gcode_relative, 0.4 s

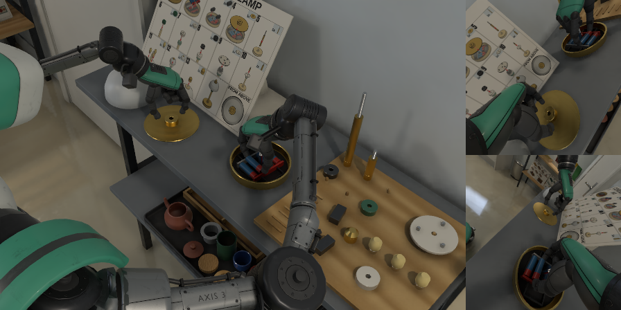R 586 -109 20, 1 0 -100, 18 98 0, 29, tips 15 15 124, 15 75 125, 6 45 63, -10 42 56, -22 41 51. L 577 143 25, 0 0 -100, -85 53 0, 29, tips 15 -17 124, 15 -77 125, 6 -44 75, -10 -40 66, -21 -39 59. Base. Camera -13 -540 770, 55 45 -71, 64 -77 1

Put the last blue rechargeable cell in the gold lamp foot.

T1 G91 G1 X0.0 Y0.0 Z0.0 A0.0 B0.0 C1.5 S31.2
T1 M100 (thumb) -0.9 -12.7 2.1
T1 M100 (index) -1.3 12.7 1.9
T1 M100 (ring) 0.2 -1.1 0.4
